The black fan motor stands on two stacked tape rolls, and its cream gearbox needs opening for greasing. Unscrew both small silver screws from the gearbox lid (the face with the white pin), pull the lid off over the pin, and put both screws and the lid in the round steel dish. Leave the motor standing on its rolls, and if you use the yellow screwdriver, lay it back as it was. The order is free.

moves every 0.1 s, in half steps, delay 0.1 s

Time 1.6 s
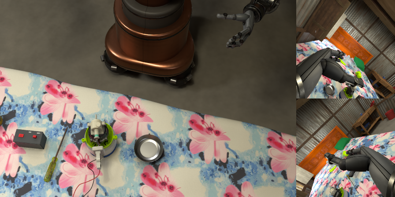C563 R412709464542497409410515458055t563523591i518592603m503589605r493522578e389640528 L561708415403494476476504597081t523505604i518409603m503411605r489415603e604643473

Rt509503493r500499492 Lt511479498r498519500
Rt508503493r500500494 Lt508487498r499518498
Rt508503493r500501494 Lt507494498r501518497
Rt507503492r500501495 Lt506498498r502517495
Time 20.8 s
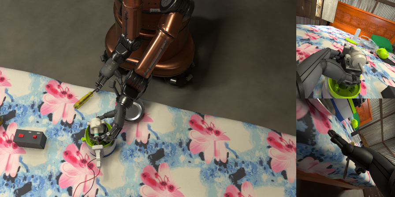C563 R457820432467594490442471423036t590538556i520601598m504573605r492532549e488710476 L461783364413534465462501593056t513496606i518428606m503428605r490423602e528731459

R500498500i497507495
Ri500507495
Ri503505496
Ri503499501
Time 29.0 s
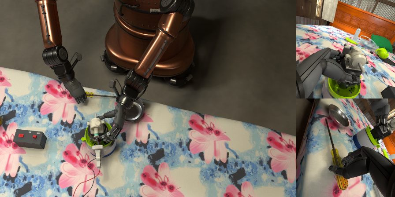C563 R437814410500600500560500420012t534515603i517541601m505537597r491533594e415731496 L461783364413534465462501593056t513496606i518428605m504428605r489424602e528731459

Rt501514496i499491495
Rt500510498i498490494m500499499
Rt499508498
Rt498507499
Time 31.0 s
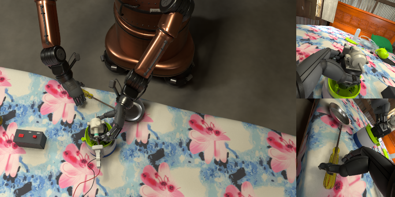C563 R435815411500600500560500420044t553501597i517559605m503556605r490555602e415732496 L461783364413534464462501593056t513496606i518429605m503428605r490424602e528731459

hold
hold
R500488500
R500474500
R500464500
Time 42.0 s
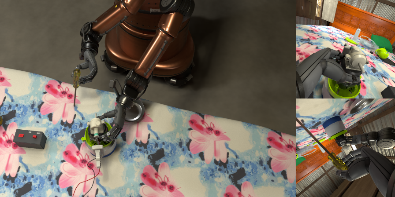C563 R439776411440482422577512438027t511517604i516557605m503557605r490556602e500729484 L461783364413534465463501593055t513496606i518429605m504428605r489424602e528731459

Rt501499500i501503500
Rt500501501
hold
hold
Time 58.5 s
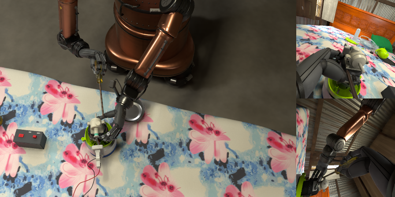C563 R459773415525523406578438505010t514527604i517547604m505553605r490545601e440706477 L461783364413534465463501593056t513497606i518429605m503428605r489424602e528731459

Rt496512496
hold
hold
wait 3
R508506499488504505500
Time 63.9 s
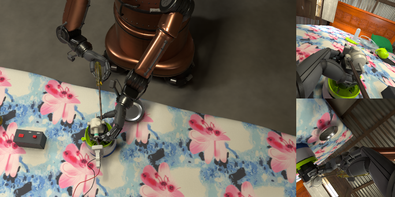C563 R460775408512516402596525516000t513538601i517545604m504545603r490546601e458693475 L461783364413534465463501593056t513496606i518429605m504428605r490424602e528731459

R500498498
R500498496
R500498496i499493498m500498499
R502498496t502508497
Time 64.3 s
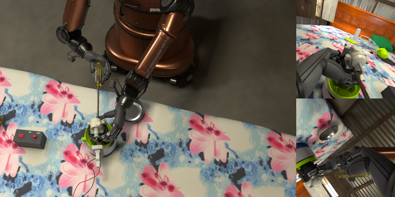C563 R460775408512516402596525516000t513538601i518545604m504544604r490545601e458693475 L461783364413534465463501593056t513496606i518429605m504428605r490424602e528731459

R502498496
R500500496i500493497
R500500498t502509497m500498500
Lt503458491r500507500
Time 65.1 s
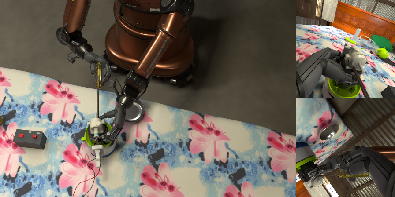C563 R460775407512516402596525516000t513538602i518544604m504543604r490545601e458694475 L461783364413534465463501593055t513496606i518429605m504428605r490424602e528731459

R496498500500494524500
R496498500500494526500t502510496
R496498500500494526500
R494498501500494526500
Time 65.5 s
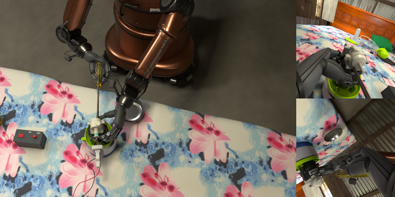C563 R459775407513518402590540519000t512538602i517545605m504543604r490545601e461691475 L461783364413534465463501593055t513496606i518429605m504428605r490424602e528731459

R496500500498494526500m500497499
R496500500499494528500
R496498500501494528500
R494498501500494526500i500491497
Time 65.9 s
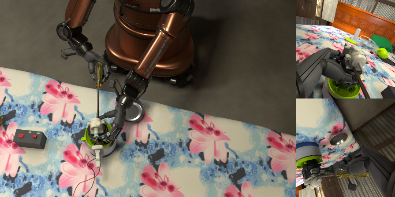C563 R458775407514520403579557523000t512539602i517545605m503543604r490545601e467688475 L461783364413534465463501593056t513497606i518429605m504428605r490424602e528731459

R494498501500494526500
R496498500500494526500
R496498500500494520500m500496498e526500502
hold
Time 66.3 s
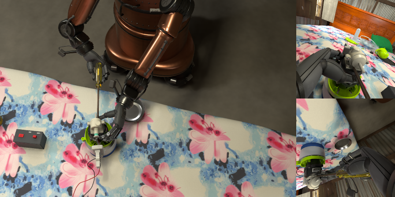C563 R457775406514522404564572526000t512539602i518544605m503543604r490545601e472686476 L461783364413534465463501593055t513497606i518429605m504428605r490424602e528731459

hold
hold
Rt502490502i499503500m501504500r500502501
Rt502489502
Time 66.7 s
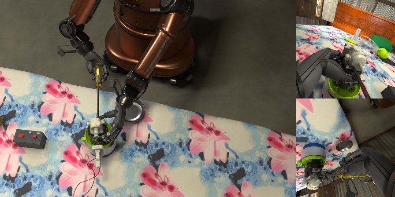C563 R457775406515523404561575527000t512539602i518544605m503542604r490545601e474686476 L461783364413534465463501593055t513497606i518429605m504428605r490424602e528731459

Rt502489502i499503500r500502501
Rt500489501i500503500m500504500
Rt499488501i500503500m500504500
Rt498489500i500503500
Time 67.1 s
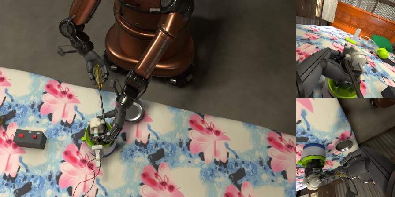C563 R457775406515523404561574527007t514527604i517547605m504547604r490547602e474686476 L461783364413534465463501593055t513497606i518429605m504428605r490424602e528731459

Rt498489500i500503500m500504499
Rt498492500m499504500
Rt499497500i500502500m499504500
Rt500501500m500506502
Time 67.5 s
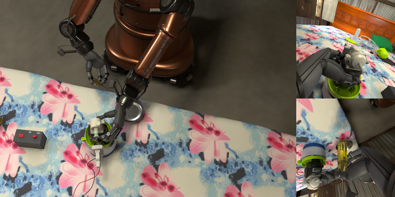C563 R457775406515523404561574527025t512514605i518551605m504552604r490547602e474686476 L461783364413534465463501593055t513497606i518429605m504428605r490424602e528731459

Ri500500501m500504501
hold
Ri500499500 Lt504458492m499512497
hold
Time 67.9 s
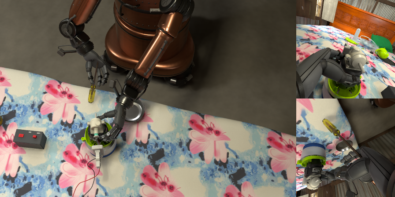C563 R457775406515523404561574527027t512515605i518552606m503557605r490547602e474686476 L461783364413534465463501593055t513497606i518429605m504428605r490424602e528731459

Rt500509500i500496500m500496501
Rt498506501i500497500
Rt498506501i500497500
Rt499507500m500496500
Rt501509500i500499500m500496500
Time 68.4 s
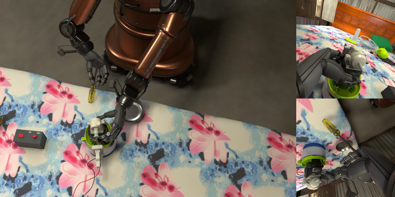C563 R457775406515523404561574527017t511521605i518548606m503554606r490547602e474686476 L461783364413534465463501593056t513497606i518429605m503428605r490424602e528731459

Rt502510499m500496500
Rt501508499m500495499
hold
hold
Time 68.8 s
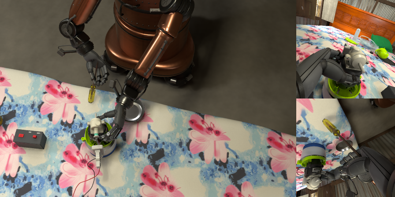C563 R457775406515523404561574527005t512531605i518547606m503549606r490547602e474686476 L461783364413534465463501593056t513497606i518429605m503428605r490424602e528731459

hold
R498496496497502492500
R493494491496506482500
R491494489496506476500
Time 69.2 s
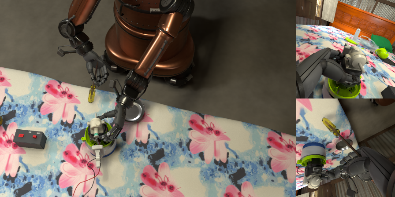C563 R456774406514521403565572525001t512533604i518547606m503547605r490547602e473687476 L461783364413534465463501593056t513497606i518429605m503428605r490424602e528731459

R491492489496506476500
R491492489496506476500
R491494489496506478500
R491494489496506478500
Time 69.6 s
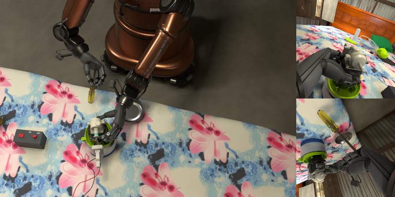C563 R454773403513516402578559520001t512533604i518547606m503547605r490547602e466689475 L461783364413534465463501593056t513497606i518429605m503428605r490424602e528731459

R491494491496506476500
R491496489496504476500
R491496489496504478500
R491496491496506478500
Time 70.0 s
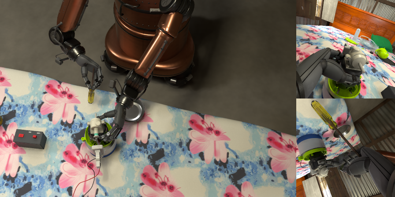C563 R452772400511511401588545515001t512533604i518547606m503547605r490547602e459692475 L461783364413534465463501593056t513497606i518429605m503428605r490424602e528731459

R491494491496506476500
R489496489496506476500
R489496489494506478500
R489498491494506478500
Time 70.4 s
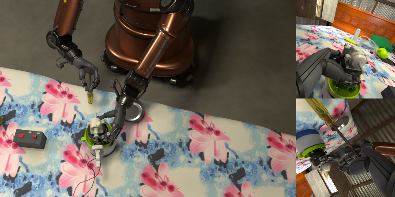C563 R450771398508507401595530510001t512533604i518547606m503547605r490547602e453696475 L461783364413534465463501593056t513497606i518429605m503428605r490424602e528731459

R491498491496506476500
R491498491496506476500
R489498491496506478500
R489498491496506478500
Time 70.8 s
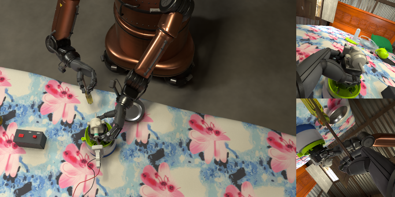C563 R448771395504502400599513505001t512533604i518547606m503547605r490547602e447701475 L461783364413534465463501593056t513497606i518429605m503428605r490424602e528731459

R491498491496506478500
hold
R498500498500500496500
R500500500
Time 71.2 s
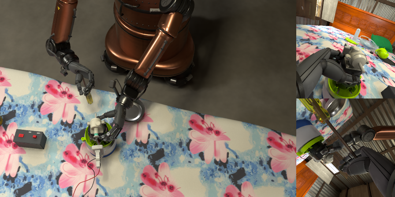C563 R446770394501500400600501501001t512533604i518547606m503547605r490547602e444706476 L461783364413534465463501593056t513497606i518429605m503428605r490424602e528731459

hold
hold
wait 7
Rt500487500i500511500m500511500r500511500
Rt500476500i500523500m500520500r500523500
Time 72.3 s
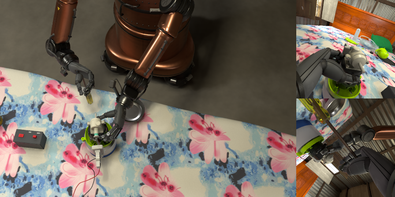C563 R446771394502500400600500502001t512533604i518547606m503547605r490547602e444706476 L461783364413534465463501593056t513497606i518429605m503428605r490424602e528731459

Rt500465500i500530500m500531500r500531500
Rt500466498i500533498m500533500r500528501
Ri500522498m500524500r500520500
Rm500513499r500511499
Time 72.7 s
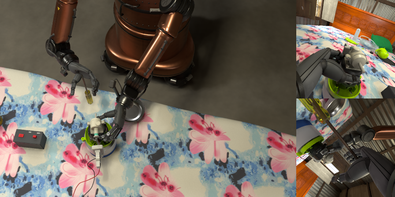C563 R446771394502500400600500502073t512497605i518583606m503582606r490580603e444706476 L461783364413534465463501593056t513497606i518429605m503428605r490424602e528731459

Rr500507499
hold
Lt502458492m501512498r500506500
hold
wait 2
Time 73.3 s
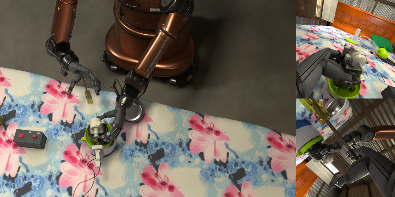C563 R446771394502500400600500502080t512489603i518589604m503590605r489590602e444706476 L461783364413534465463501593056t513497606i518429605m504428605r489424602e528731459

hold
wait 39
R501498508
R500498518
R501498530
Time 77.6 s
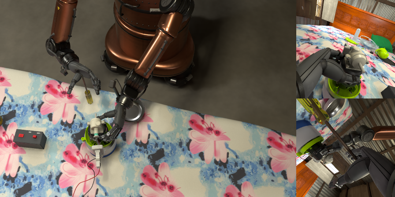C563 R446771395502500400600500502080t512489603i518589604m503590605r489590602e444706476 L461783364413534465463501593056t513497606i518429605m504428605r489424602e528731459

R500500540
R497500553 Lt503458492
R496500569e500476502
R496500573500502496500e500480502
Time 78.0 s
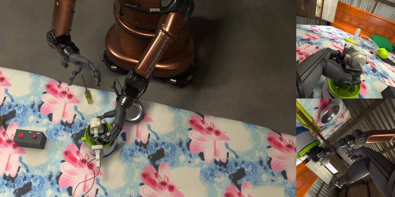C563 R445771405501500400600500501080t512489603i518589604m503590605r489590602e443702476 L461783364413534465463501593056t513497606i518429605m504428605r489424602e528731459

R496502569503506490500
R497506556506512477500
R499510538511518461500
R500512524514524451500
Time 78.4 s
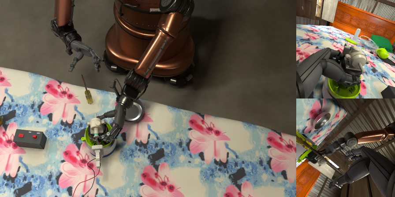C563 R444772419494505400599487494080t512489603i518589604m503590605r489590602e441698477 L461783364413534465463501593056t513497606i518429605m504428605r489424602e528731459

R499512516515528448500
R499514512517530446500
R499514512517530444500
R499514514515528444500
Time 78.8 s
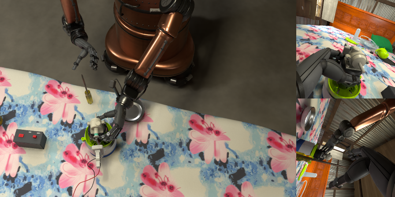C563 R444776423478523405582452469080t512489603i518589604m503590605r489590602e435700479 L461783364413534465463501593056t513497606i518429605m504428605r489424602e528731459

R499514514515528444500
R499514512517530444500
R497514512517530444500
R497512512515528444500
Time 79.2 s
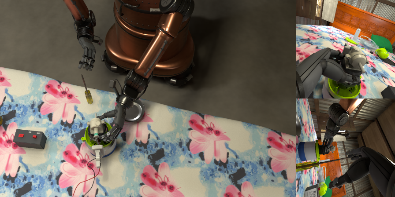C563 R443780426472546416546429446080t512489603i518589604m503590605r489590602e429701482 L461783364413534465463501593056t513497606i518429605m504428605r489424602e528731459

R497512512515528444500
R495514510515528444500
R495516509513526445500
R496516504505524443500
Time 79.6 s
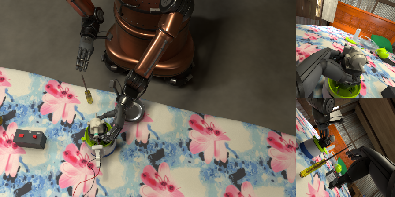C563 R443784429479566428501426432080t512489603i518589604m503590605r489590602e422702486 L461783364413534465463501593056t513497606i518429605m504428605r489424602e528731459

R498518496493520442500
R497522490485516441500
R497522488481514441500
R499522486479514442500
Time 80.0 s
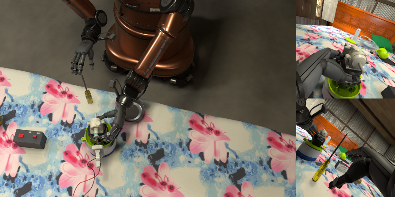C563 R443788427500567426459432439080t512489603i518589604m503590605r489590602e416709490 L461783364413534465462501593056t513497606i518429605m504428605r489424602e528731459

R499524486477514442500
R499524486477516442500
R501524486477516440500
R501524486477514442500
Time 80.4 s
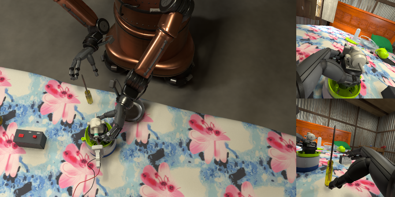C563 R443793424517549415425450456080t512489603i518589604m503590605r489590602e413724495 L461783364413534465462501593056t513497606i518429605m504428605r489424602e528731459

R501526486477514442500
R501526486477514442500
R503526486479514446500
R503532490484512457500
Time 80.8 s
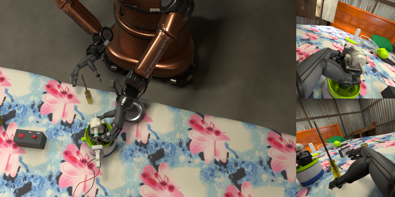C563 R444798420524524406406483472080t512489603i518589604m503590605r489590602e414738500 L461783364413534465463501593056t513497606i518429605m504428605r489424602e528731459

R501540494487508471500
R500534498493504485500
R500514500497502494500
R500502500
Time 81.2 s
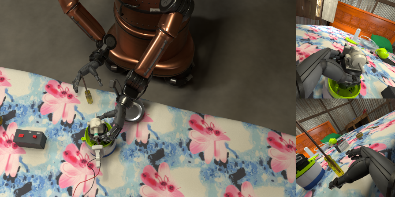C563 R444805418522512403403500477080t512489603i518589604m503590605r489590602e419748503 L461783364413534465462501593056t513497606i518429605m504428605r489424602e528731459

hold
hold
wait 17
R506504479
R510508459
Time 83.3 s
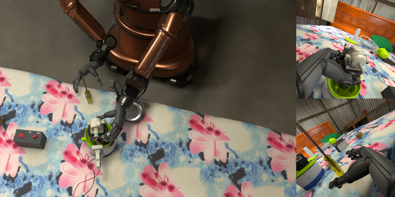C563 R444805418522512403403500478080t512489603i518589604m503590605r489590602e419748502 L461783364413534465463501593056t513497606i518429605m504428605r489424602e528731459

R514508453
R514506453
R512506457
R511506461
